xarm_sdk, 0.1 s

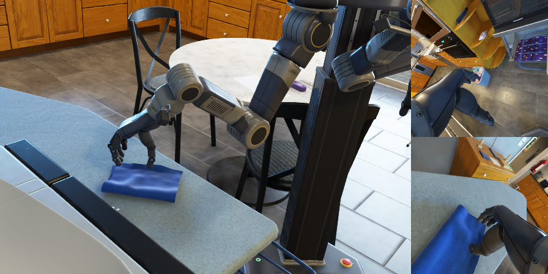R 293 -632 927, 0 2 -100, -13 -99 -2, 60, tips 15 9 125, 21 83 125, 4 84 125, -13 85 121, -27 81 109. L 424 -58 1133, 0 0 -100, -100 0 0, 96, tips 15 12 123, 21 -106 124, 4 -106 125, -13 -107 122, -28 -104 102. Camera 1153 -529 1479, -87 6 -48, 3 100 8
right.set_servo_cartesian([293.0, -632.2, 927.0, -178.8, 0.2, -7.6])
right.set_gripper_position(530)
right.move_thumb(14.9, 8.8, 124.6)
right.move_index(21.0, 83.5, 125.4)
right.move_middle(3.8, 83.8, 125.3)
right.move_ring(-12.9, 85.4, 121.4)
right.move_little(-27.3, 81.1, 109.4)
left.set_servo_cartesian([424.2, -57.7, 1133.3, 179.9, 0.1, -89.9])
left.set_gripper_position(850)
left.move_thumb(15.1, 12.0, 123.1)
left.move_index(21.1, -105.7, 124.2)
left.move_middle(4.0, -106.2, 125.3)
left.move_ring(-12.5, -106.9, 121.5)
left.move_little(-28.1, -104.4, 102.2)

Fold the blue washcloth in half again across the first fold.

right.set_servo_cartesian([309.4, -658.5, 925.8, -175.4, 0.0, -7.6])
right.set_gripper_position(408)
right.move_thumb(14.9, 18.8, 124.6)
right.move_index(21.0, 78.5, 125.5)
right.move_middle(3.8, 78.8, 125.3)
right.move_ring(-12.9, 75.4, 121.3)
right.move_little(-27.2, 76.7, 108.8)
left.set_servo_cartesian([424.4, -58.2, 1133.1, 179.9, 0.1, -89.9])
